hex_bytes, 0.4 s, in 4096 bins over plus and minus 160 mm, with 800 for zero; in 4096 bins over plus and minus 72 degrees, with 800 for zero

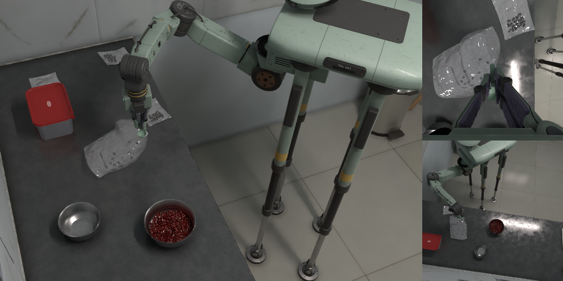R -177 1207 1122, 0 100 5, 98 -1 22, 8. Camera 1325, 3 75 66, 100 -4 0

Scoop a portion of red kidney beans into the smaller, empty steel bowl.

4376D17C582285F637F2C
